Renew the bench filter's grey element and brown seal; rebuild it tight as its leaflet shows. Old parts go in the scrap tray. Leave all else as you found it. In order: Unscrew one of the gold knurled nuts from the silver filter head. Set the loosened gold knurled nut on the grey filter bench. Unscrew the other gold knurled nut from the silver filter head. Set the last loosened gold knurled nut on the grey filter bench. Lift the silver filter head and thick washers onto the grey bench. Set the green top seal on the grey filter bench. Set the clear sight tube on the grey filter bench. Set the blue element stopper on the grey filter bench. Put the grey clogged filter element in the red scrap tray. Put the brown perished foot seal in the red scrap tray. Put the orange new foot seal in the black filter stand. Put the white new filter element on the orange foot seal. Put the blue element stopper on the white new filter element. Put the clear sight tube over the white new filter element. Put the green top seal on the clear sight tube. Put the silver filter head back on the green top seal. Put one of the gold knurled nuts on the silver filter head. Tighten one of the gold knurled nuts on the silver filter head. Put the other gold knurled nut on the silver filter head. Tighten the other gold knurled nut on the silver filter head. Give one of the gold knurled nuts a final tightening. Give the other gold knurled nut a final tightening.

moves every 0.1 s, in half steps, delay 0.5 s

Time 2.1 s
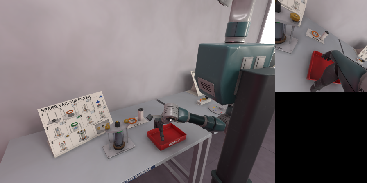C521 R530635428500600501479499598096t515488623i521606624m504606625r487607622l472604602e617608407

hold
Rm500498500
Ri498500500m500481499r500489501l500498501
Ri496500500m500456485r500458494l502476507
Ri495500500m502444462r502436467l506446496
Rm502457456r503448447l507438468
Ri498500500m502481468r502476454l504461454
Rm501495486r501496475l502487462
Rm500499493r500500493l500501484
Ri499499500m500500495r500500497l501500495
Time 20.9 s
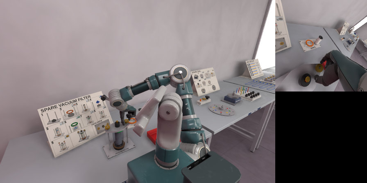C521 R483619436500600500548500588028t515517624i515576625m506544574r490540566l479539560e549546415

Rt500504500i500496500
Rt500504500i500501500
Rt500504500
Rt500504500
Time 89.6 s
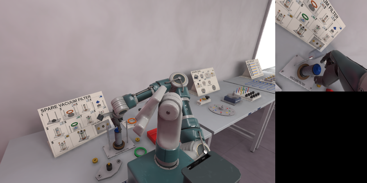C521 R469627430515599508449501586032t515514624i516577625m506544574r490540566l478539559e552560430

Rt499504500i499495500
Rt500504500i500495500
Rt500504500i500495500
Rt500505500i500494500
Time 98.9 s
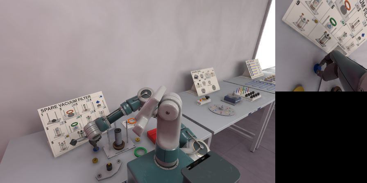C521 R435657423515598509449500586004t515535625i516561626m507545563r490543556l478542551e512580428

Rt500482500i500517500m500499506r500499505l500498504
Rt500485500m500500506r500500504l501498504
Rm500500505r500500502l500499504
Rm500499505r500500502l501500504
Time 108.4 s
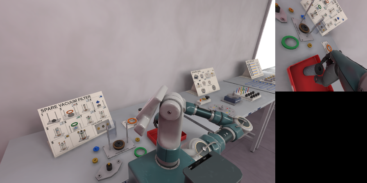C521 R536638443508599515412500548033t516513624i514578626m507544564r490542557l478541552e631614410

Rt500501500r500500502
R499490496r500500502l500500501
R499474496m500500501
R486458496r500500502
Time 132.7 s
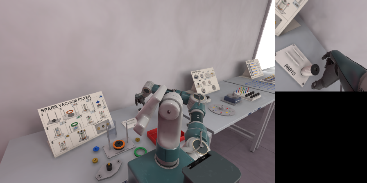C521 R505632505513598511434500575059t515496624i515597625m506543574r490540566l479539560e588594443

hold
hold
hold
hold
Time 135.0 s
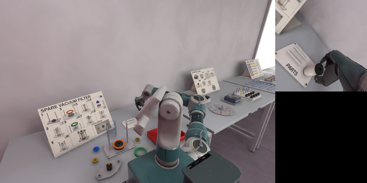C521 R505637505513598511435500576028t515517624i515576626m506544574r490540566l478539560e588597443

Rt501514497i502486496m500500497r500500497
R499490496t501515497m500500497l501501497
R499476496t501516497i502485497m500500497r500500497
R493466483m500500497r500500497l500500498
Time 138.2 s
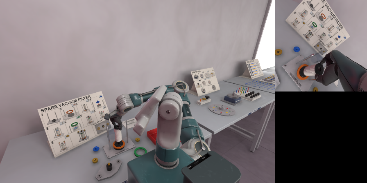C521 R469624429512599512428500570022t515520624i515570625m506545563r490542556l478542551e557574440

R502516499
R502522499
R499520498
R497518497
R499516496
hold
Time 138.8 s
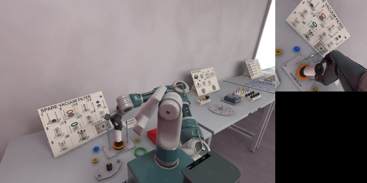C521 R469626430512599511428500570022t515520624i515570625m506545563r490542556l478542551e557574441

R499502498
hold
hold
hold
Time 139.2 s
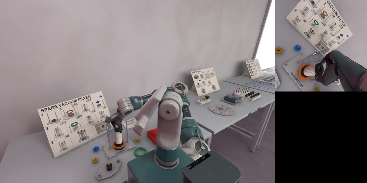C521 R469630430512599511428501569022t515520624i515570625m506545563r490542556l478542551e557576442

hold
R499502498
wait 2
Rt500511498i502489498r500501500
Rt500504499i501496499
Rt500499500i500501500r500499500
R501502498t500499500r500499500
Rt500498500i500502500
Rt500498500i500502500
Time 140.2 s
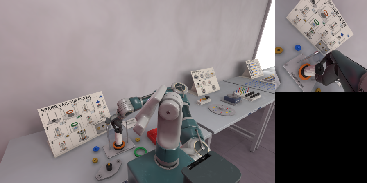C521 R469631430511599511428500569022t515520624i515570625m506545563r490542556l478542551e557577442

Rt500495500i500507500m500500502r500500501l500499501
Rt500494500i500508500m500499506r500500504
Rt500496500r500501505l501498505
Rm500500506r500499506l501499503
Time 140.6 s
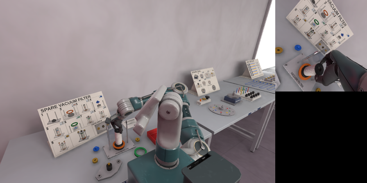C521 R469631430512599511428500569025t515518624i515572625m506545563r490541556l478542551e557577442

Rm500500506r500500504l501499506
Rr500500503l500499504
R499496496r500500502l500499504
R497482497m500500501r500500502l500500502e503488495
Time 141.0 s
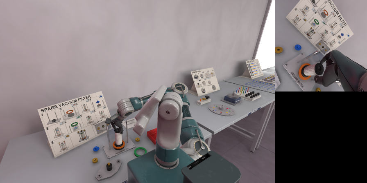C521 R469631430512599511428500570032t515514624i515578625m506544565r490541557l478541551e557577442

R495466495e501480489
R480452483500502500500r500499501
R464446469500506500500r500499501
R442454458500510500500
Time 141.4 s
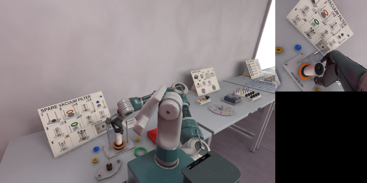C521 R469631430512599511428500569035t515512624i515581625m506544573r490541563l479540557e557577442

R429472454502512499500
R422504460502514499500e406484469
R423534470500516500500e407500473
R427562486500516500500e411518480
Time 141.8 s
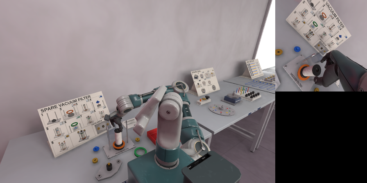C521 R468625429511599511428500570035t515512624i515581625m506544574r490541565l478539559e556573440

R433578498502516499500
R442586515502516499500
R452586522501514502500
R470578519501510502500
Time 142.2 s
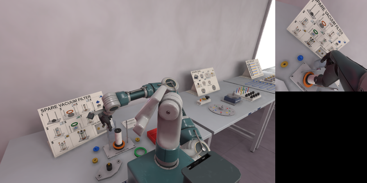C521 R454619420513599511435500576035t515512624i515581625m506544574r490540566l478539559e538568434

R485568513e475534501
R495548505
R500530500
R501516498
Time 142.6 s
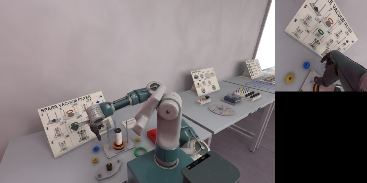C521 R439635420515598509444501583035t515512624i515581625m506544574r490540566l478539559e521574431

R499506498500502500500
hold
hold
R501500498
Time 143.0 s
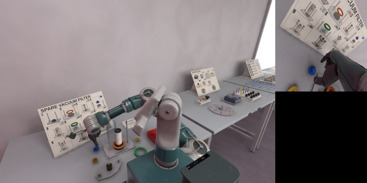C521 R435649424515598509448500586035t515512624i515581625m506544574r490540566l478539559e515581431

hold
hold
hold
R501512498
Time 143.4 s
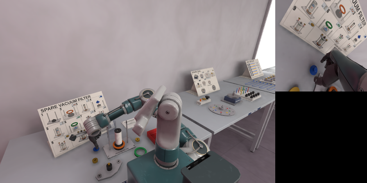C521 R435651424515599508449500586035t515512624i515581625m506544574r490540566l478539559e514582431

R501524496502498499500
R501526496
R501520496
R501512498
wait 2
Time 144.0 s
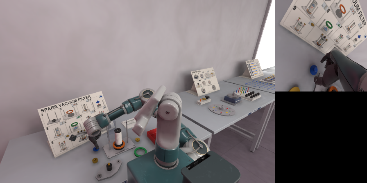C521 R435652424515599508449500586035t515512624i515581625m506544574r490540566l478539559e514583431

hold
R499500498
hold
hold
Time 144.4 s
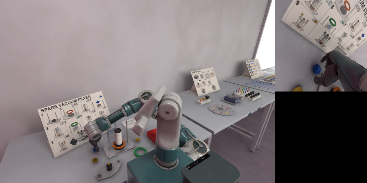C521 R435657423515598509448500586035t515512624i515581625m506544574r490540566l478539559e513585432

hold
Rt500505500i500495500
hold
Rt500505500i500495500
Rt500504500i500495500
Rt500504500i500495500
Rt500504500i500495500
Rt500504500i500495500
Rt500504500i500495500
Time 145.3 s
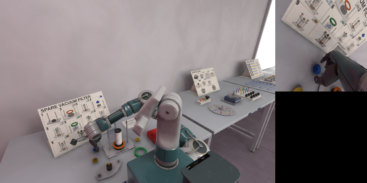C521 R435657423515598509448500585030t515515624i515577625m506544574r490540566l478539559e513585432

Rt500504500i500495500
Rt500504500i500495500
Rt500504500i500495500
Rt499505500i500495500
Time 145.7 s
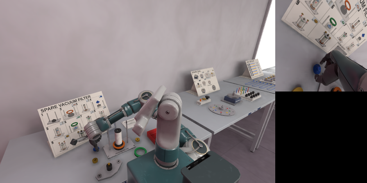C521 R435657423515598509448500585023t515520624i515572625m506544574r490540566l478539559e513585432

Rt499505500i500494500
Rt500505500i501494500
Rt500505500i500494500
Rt500501500i500498500
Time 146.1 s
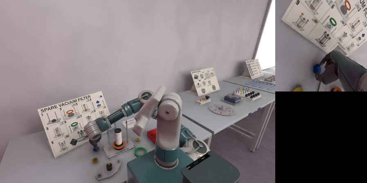C521 R435657423515598509448500585016t515524624i515567626m506544574r490540566l478539559e513585432

R501500498t501504499i501495498
Rt501508497i502491496m500500497r500500497l501500498
R501490498t501510497i502490496
R499472498t501512496i502489496m500500497r500500497l501500497
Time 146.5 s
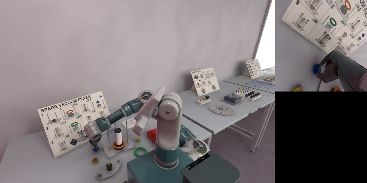C521 R435657423515598509448500585008t515529625i515561626m506544574r490540566l478539559e513585432

R501446504t501512497i501490497m500500497r500500497e513472496
R502424514m500500497r500500497l501500498e522464498
R507408525m500500497r500500497l500500498e531460499
R516400533e538460502
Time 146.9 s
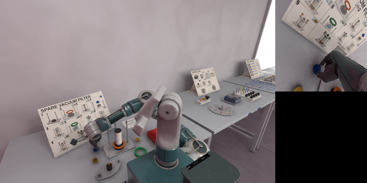C521 R435657423515598509448500585005t515531624i516557625m506544573r490540565l478539559e513585432

R528400533i502489496m500500497r500501497l500500498e549460505
R542404532e559462508
R560414522m500500497r500501498l500501498e570466511
R578430511e581470512
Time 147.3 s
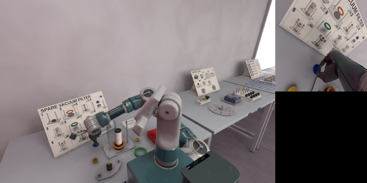C521 R435647425515598509448500585004t515532624i516557625m506544569r490540561l479539556e516580431

R593454496498502501500m500501497r500501498l500501498e587478514
R598476485e589486514
R588500479
R565518479r499502499l500501499
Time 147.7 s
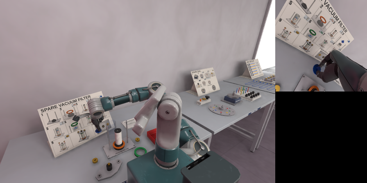C521 R441626432515598509448500586004t515532624i516557625m506544566r490540558l479540554e526571432

R537530485
R516530491
R503522495
R499512496
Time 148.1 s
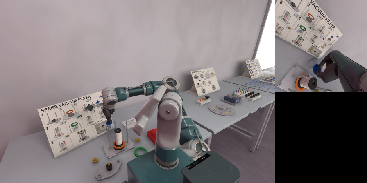C521 R460615432514599508449500586004t515532624i516557625m506545563r490541556l478541552e545566434

hold
hold
R499500498
hold
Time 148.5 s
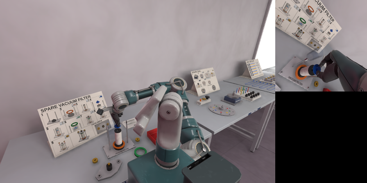C521 R469620430514599508449500586004t515532624i516557625m506545563r490543556l478542551e552568436

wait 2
R500506500502500501500
R500514500503500503500
R500518500501500504500
R499516498
